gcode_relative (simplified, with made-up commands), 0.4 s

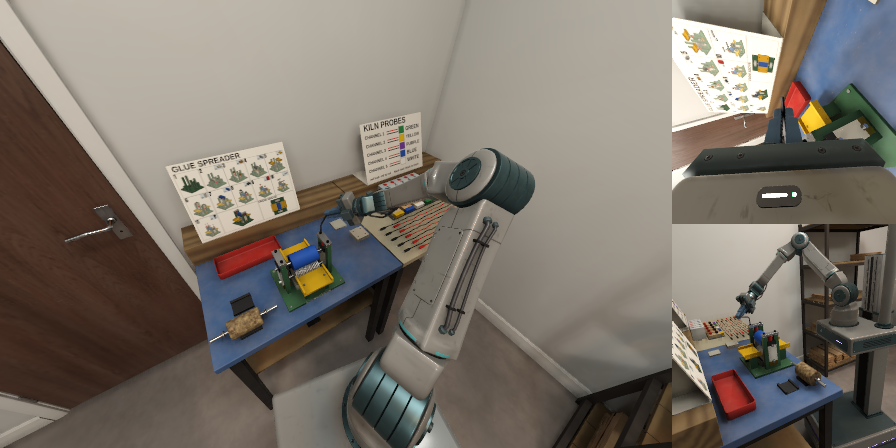R 623 -70 1020, 58 66 -49, -32 -37 -87, 4. Base. Camera 3 122 1544, 71 -25 -66, -33 -94 0

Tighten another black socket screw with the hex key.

G91 G1 X0.6 Y0.7 Z1.4 A0.0 B-0.1 C1.0 S0.0
